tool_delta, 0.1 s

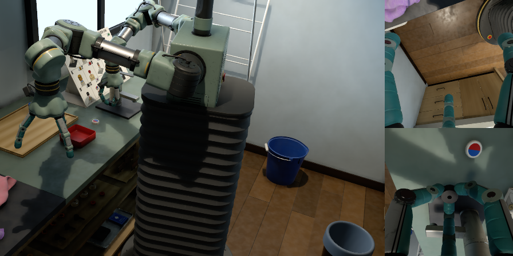R -260 886 1700, 0 100 0, -61 0 79, 19, tips 0 -16 146, 16 9 145, -15 9 146. L -313 649 985, 0 100 0, 15 0 99, 142, tips 0 82 147, 71 -41 147, -71 -41 147. Base. Camera 1786, 6 50 87, 99 -11 0

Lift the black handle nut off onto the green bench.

R508489552500500516485t499524485i473484480m530482477 L500500500500500500500 B500500500
